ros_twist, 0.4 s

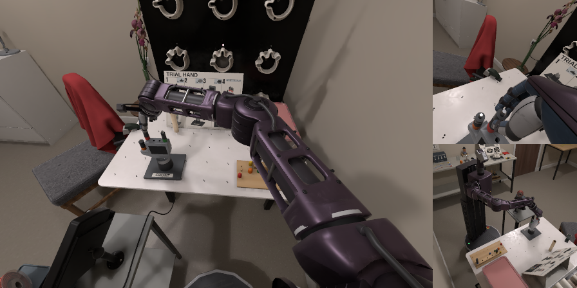R 627 127 233, -5 31 -95, 99 15 0, 10, tips 13 25 104, 20 48 105, 5 48 105, -9 35 47, -18 35 43. Base. Head -14 46. Camera 130 -20 613, 68 -16 -72, -24 -97 0

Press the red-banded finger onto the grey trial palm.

twist: {linear: {x: -0.001, y: -0.001, z: -0.034}, angular: {x: 0.00, y: 0.00, z: 0.00}}
gripper: {position: 0.000}
thumb: {thumb_x: 0.002, thumb_y: 0.022, thumb_z: -0.012}
index: {index_x: -0.003, index_y: -0.012, index_z: -0.005}
middle: {middle_x: -0.002, middle_y: -0.011, middle_z: -0.007}
ring: {ring_x: 0.000, ring_y: 0.000, ring_z: 0.000}
little: {little_x: 0.000, little_y: 0.000, little_z: 0.000}
cmd_vel: {linear: {x: 0.000, y: 0.000}, angular: {z: 0.000}}
head: {pan: 0.00, tilt: 0.00}
